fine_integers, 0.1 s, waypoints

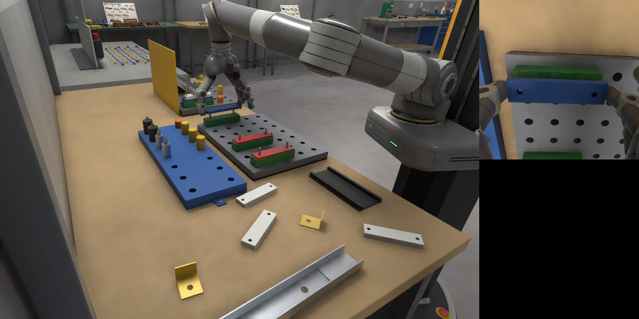R 606 -211 950, -2 -2 -100, -92 -39 3, 114, tips 0 -72 176, 30 95 176, 0 65 178, -30 95 176. Base. Camera 677 758 1282, -12 -87 -48, -99 12 3
60640,-21073,95027,25968,-17124,-77,11388,0,-7194,17594,3034,9467,17614,0,6524,17808,-3034,9502,17595,0,0,0

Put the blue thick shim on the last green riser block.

60634,-21114,94875,26069,-17223,-204,9875,0,-5355,17717,3034,9430,17629,0,3859,17715,-3034,9465,17611,7,1,-1
